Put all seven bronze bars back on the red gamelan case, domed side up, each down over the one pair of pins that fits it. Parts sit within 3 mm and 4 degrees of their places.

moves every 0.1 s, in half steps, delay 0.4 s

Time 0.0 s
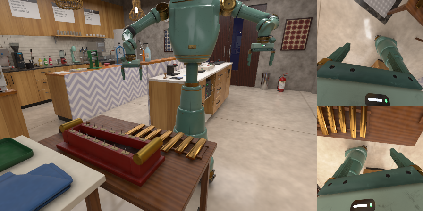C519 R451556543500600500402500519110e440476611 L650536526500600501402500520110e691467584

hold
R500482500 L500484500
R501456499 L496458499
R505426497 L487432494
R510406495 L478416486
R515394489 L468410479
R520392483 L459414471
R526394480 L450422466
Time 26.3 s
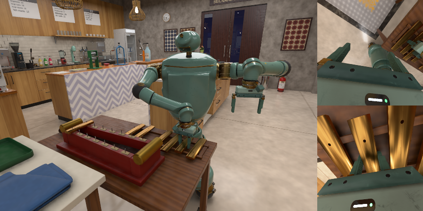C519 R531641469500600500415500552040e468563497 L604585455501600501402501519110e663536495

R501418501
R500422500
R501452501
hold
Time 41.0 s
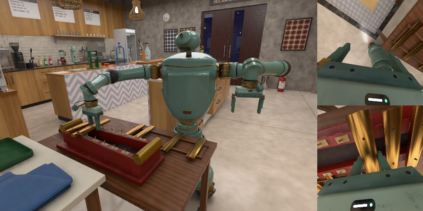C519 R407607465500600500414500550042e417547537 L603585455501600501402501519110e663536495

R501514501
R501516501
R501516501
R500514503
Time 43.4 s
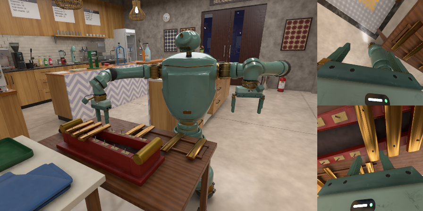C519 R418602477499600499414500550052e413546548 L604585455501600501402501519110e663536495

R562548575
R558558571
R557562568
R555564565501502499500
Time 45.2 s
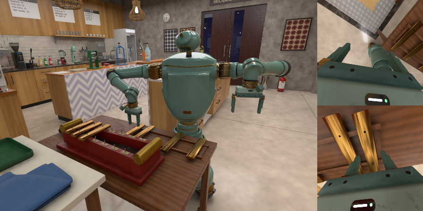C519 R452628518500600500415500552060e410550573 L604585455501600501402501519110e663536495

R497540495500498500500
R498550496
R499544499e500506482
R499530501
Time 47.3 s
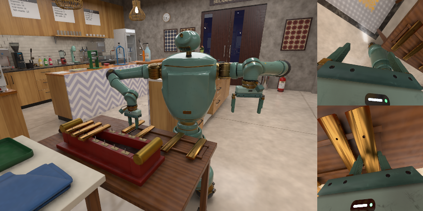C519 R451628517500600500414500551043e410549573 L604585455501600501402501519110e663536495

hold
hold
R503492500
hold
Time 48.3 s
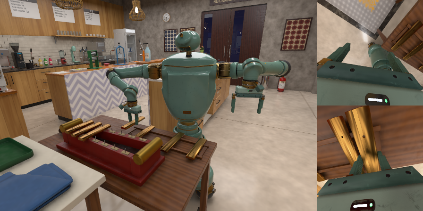C519 R452625517500600500414500551043e410549573 L603585455501600501402501519110e663536495

R469422429
R462438417
R455458409
R452472403e510488431
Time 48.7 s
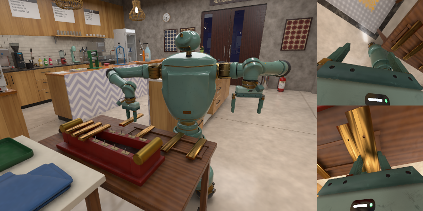C519 R449616512500600501414500551043e410548571 L603585455501600501402501519110e663536495

R452484401e514490427
R452490401e519496425
R452492401497498503500e523500424
R451494402e528502423
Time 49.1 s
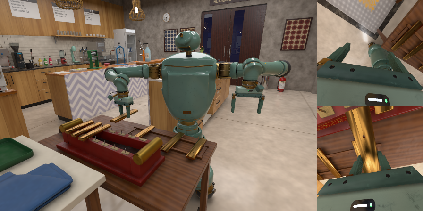C519 R442604495501600501414500551043e410546561 L603585455501600501402501519110e663536495

R457496413e532504429
R463500427497500500500e532506435
R473506449e526506450
R481508464
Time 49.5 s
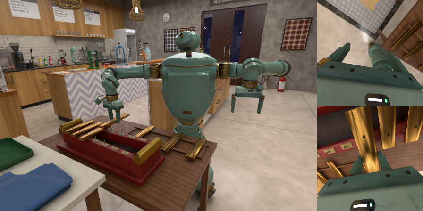C519 R431603474501600501414500551043e414545544 L603585455501600501402501519110e663536495

R491502484
hold
hold
R501492501
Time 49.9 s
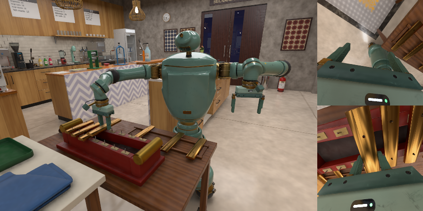C519 R423605458501600501414500550043e422547529 L603585454501600501402501519110e663536495

R501494501
R503500503
R502506504
R500510503
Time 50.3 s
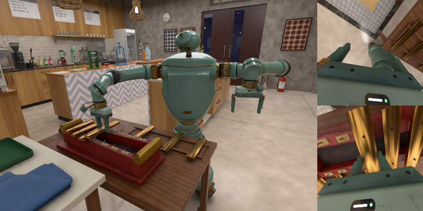C519 R422606456500600500414500550043e422547529 L603585455501600501402501519110e663536495

R501514501
R501516501
R500518503
R500512503
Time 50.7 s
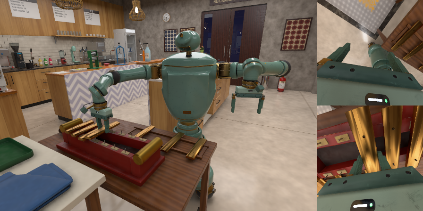C519 R422608456500600500414500550043e422548529 L603585455501600501402501519110e663536495

R500508503
R501500501
hold
hold
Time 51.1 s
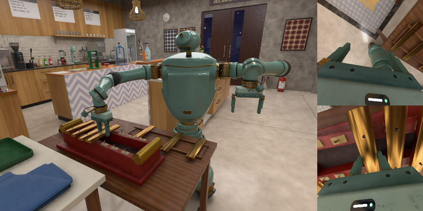C519 R422613456500600500414500550043e422550529 L603585455501600501402501519110e663536495

R501500501500500500515
R501500501500500500510
hold
hold
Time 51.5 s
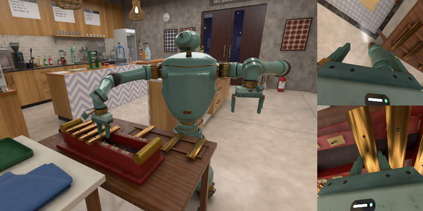C519 R422615456500600500414500550043e422551529 L603585455501600501402501519110e663536495

R500488503
R500464503
R514446502
R538440502
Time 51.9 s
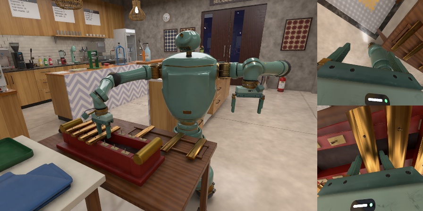C519 R422615456500600500414500550053e423551528 L604585455501600501402501519110e663536495

R565450502
R589470502
R605490503
R611498502
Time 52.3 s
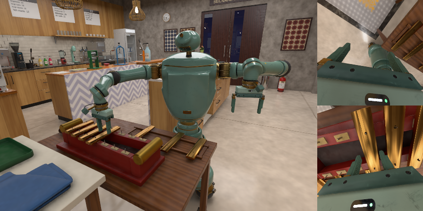C519 R424607456500600500414500550053e422549529 L604585455501600501402501519110e663536495

R612502504
R611502505500502500500
R615502504500502500508e532486461
R612500504
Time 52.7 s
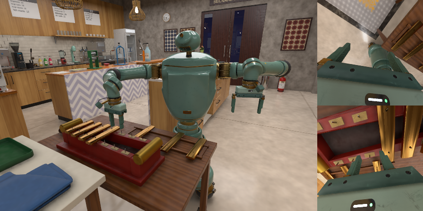C519 R444602457500600500414500550053e423545527 L604585455501600501402501519110e663536495

R611500502
R611502502
R611508502
R609516504
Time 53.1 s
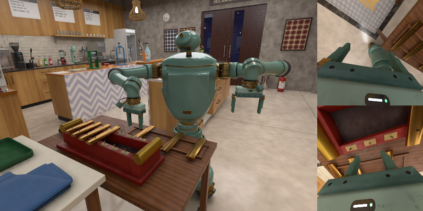C519 R467603457499600500414499551061e428543520 L604585455501600501402501519110e663536495

R606526504
R604534504
R602540503499502499500
R599542503
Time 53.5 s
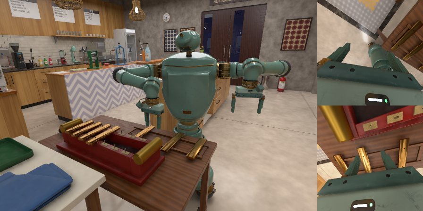C519 R490604458499600500414499551061e438541511 L604585455501600501402501519110e663536495

R599546503
R599548503
R598548502
R599548503
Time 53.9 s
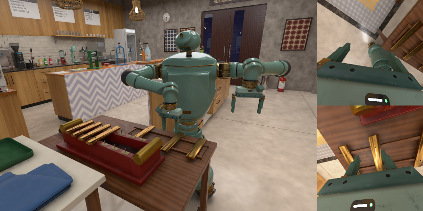C519 R512612459499600500415499552061e452544501 L604585455501600501402501519110e663536495

R588542504
R568532502
R543520501
R518508500
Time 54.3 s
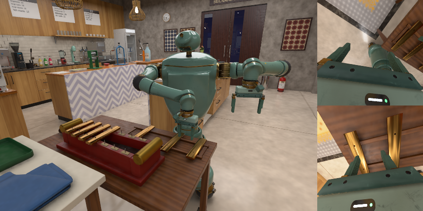C519 R533622459499600501415499552061e470551495 L604585455501600501402501519110e663536495

hold
hold
hold
hold
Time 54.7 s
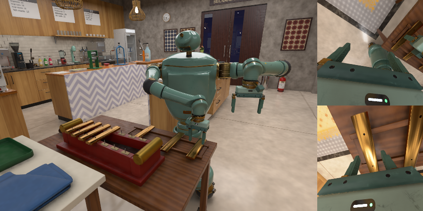C519 R546628460499600500415499552061e484556494 L604585455501600501402501519110e663536495

R500500500
R499500499
hold
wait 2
R502520504
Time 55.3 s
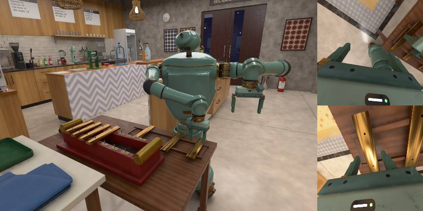C519 R546628460500600500415500552061e484556494 L604585455501600501402501519110e663536495

R505540507
R505550507
R502544504
R499532501
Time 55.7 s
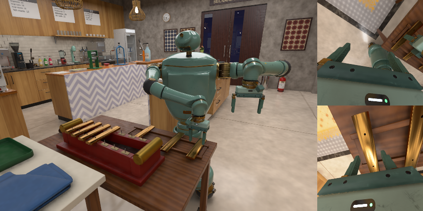C519 R546628459500600500415500552061e484556494 L604585455501600501402501519110e663536495

R500516500
R500506500
hold
hold
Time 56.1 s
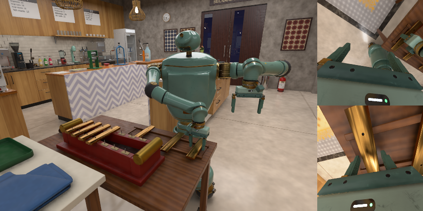C519 R547638460500600500415500552061e486562495 L604585455501600501402501519110e663536495

R500498500500502500460
R500498500500502500460
R500498500500500500460
R499500501500500500490
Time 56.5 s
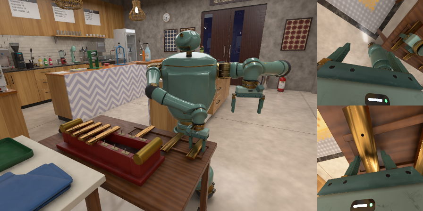C519 R547640460500600500415500552061e486564495 L604585455501600501402501519110e663536495

R499496501500500500490
R499478501500500500490
R501454501
R503426500
R501410501
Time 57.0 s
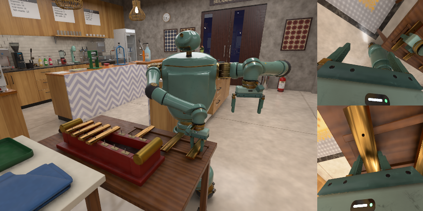C519 R547640460500600500415500552044e486564495 L604585455501600501402501519110e663536495

R501436501
hold
R500492500
hold
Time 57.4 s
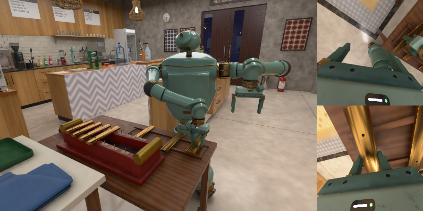C519 R547630460500600500415500553044e485559494 L604585455501600501402501519110e663536495

hold
hold
R501490501
hold
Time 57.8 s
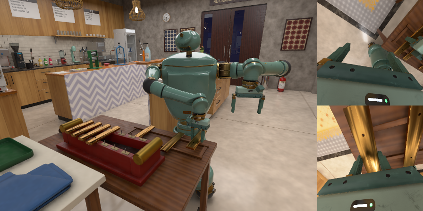C519 R547626460500600500415500552044e484555493 L604585454501600501402501519110e663536495

hold
hold
R480474504
R456454507
R437434508
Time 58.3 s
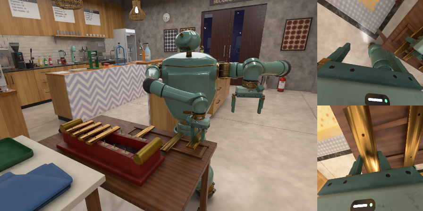C519 R547625460500600500415500552044e484554493 L604585455501600501402501519110e663536495

R427428510
R418426507
R415432505
R409444499
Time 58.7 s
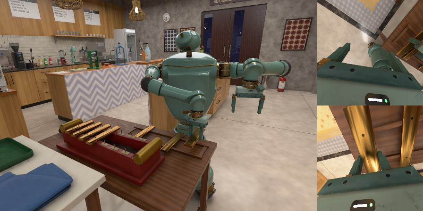C519 R543621461500600500415500552044e479551494 L604585454501600501402500519110e663536495

R402458495
R398472491
R394482486500498500500
R396488484
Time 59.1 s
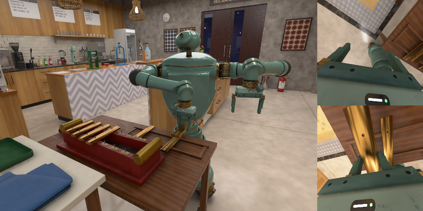C519 R526608462500600500415500552044e463542497 L604585455501600501402500519110e663536495

R396492484
R394492483
R397492483
R397492483
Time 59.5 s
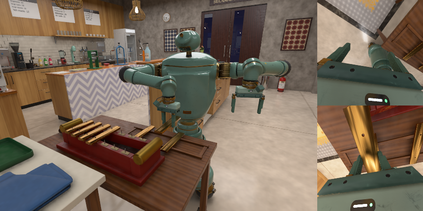C519 R505603460500600500414500552044e448540504 L604585455501600501402501519110e663536495

R397494486
R397494486
R396492484
R397492483
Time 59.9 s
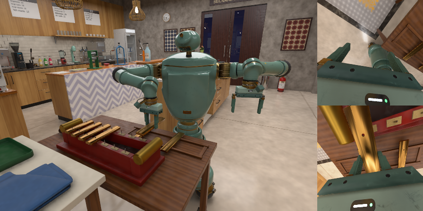C519 R483603456501600500414500551044e437541512 L604585455501600501402501519110e663536495

R400494483499500501500
R409498485
R421500489
R443506492
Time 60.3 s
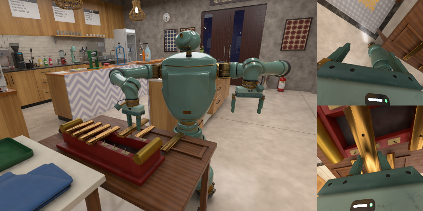C519 R461603452501600500414500551044e430543518 L603585455501600501402501519110e663536495

R467508495
R487504499
R497496500
hold
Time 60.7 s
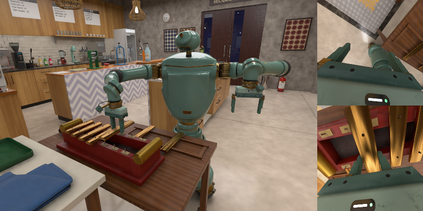C519 R441604448500600500414500551044e428545520 L603585455501600501402501519110e663536495

hold
hold
hold
hold
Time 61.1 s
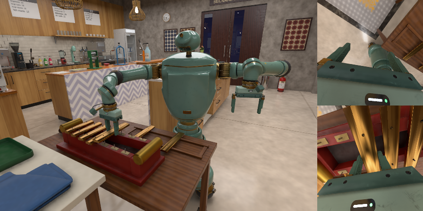C519 R436606448500600500414500551044e428547520 L603585455501600501402501519110e663536495

R503490503
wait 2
R501492501
hold
R501496501
R501504501500498500500
R501510501
R501514501
R501514501
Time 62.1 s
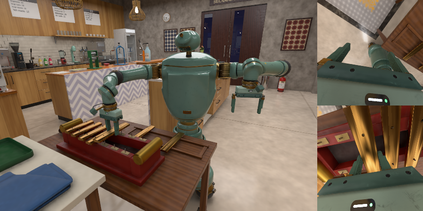C519 R437606448500600500414500551044e429547520 L603585455501600501402501519110e663536495

R500516503
R501516501
R501512501
R501504501
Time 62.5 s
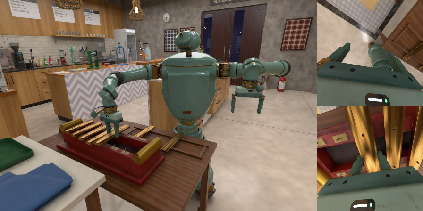C519 R437611447500600500414500550044e429549520 L603585455501600501402501519110e663536495

hold
hold
R501500501500500500514
R501500501500500500510
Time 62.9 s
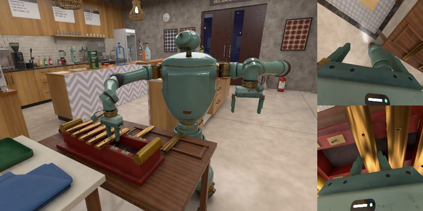C519 R437615447500600500414500550044e429551520 L603585455501600501402501519110e663536495

hold
hold
R500488503
R500468503
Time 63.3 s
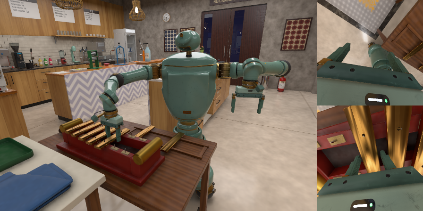C519 R437615447500600500414500550058e429551519 L604585455501600501402501519110e663536495

R505448512
R514440529
R526448552
R538470574
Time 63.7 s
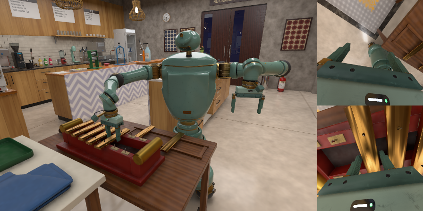C519 R437613447500600500414500550054e429551519 L604585455501600501402501519110e663536495

R544490588
R548500594
R548508594501502499508
R546516592
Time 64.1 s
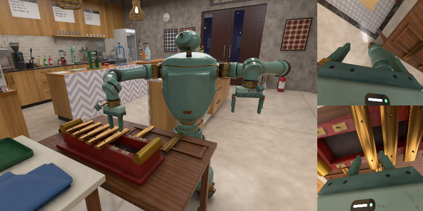C519 R441603455500600499414500550054e425546525 L604585455501600501402501519110e663536495

R546528592
R543542587
R540552581
R540560579
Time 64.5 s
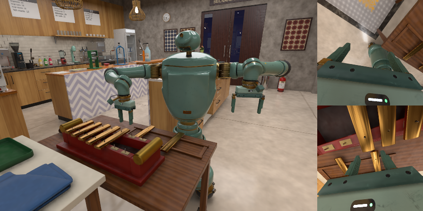C519 R451603474499600499414500551062e417544537 L604585455501600501402501519110e663536495

R538564574
R538566572501502499500
R533558565
R527544551
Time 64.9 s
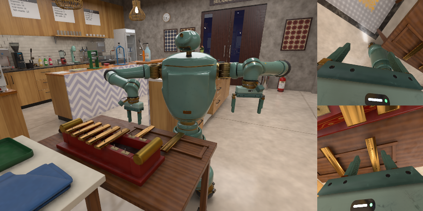C519 R459612491500600499414500551062e414547546 L604585455501600501402501519110e663536495

R516528533
R506512514
R502502504
hold
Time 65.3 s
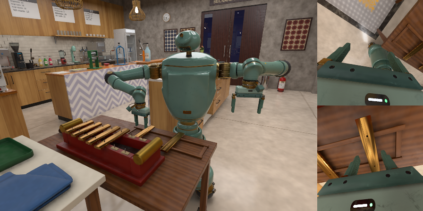C519 R467625505500600500415500552062e413553551 L604585455501600501402501519110e663536495

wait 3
R499500499
R497502500
hold
hold
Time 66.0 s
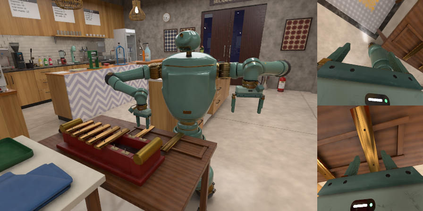C519 R468628508500600500415500552062e413554552 L604585455501600501402501519110e663536495

R500498500
R500502500
R499524499
R497546497500498500500
R499552499
R500546500
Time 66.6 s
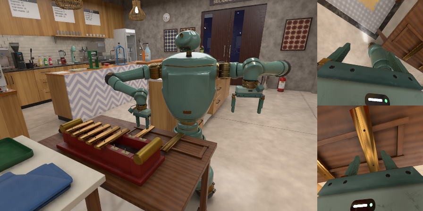C519 R468628508500600500415500552062e413554552 L604585455501600501402501519110e663536495

R500532500
R500518500
hold
hold
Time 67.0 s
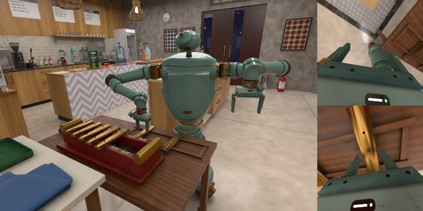C519 R467636507500600500414500551062e414558550 L604585455501600501402501519110e663536495

hold
R501498501500500500460
R501500501500500500460
R500500500500500500460
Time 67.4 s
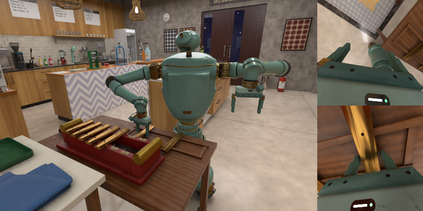C519 R467641507500600500414500551062e414560550 L604585455501600501402501519110e663536495

R500500500500500500490
R500488500500500500490
R500468500500500500490
R500440500
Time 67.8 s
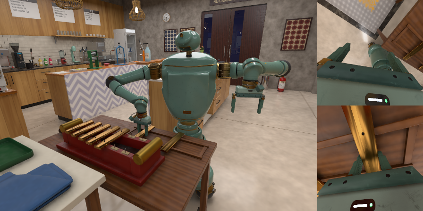C519 R467641507500600500414500551044e414560550 L604585455501600501402501519110e663536495

R501420501
R501424501
R503456500
hold
R500494500
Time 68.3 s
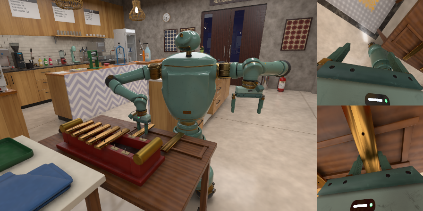C519 R467635508500600500414500551045e413558551 L603585455501600501402501519110e663536495

hold
R501478496
R503456484
R504432469
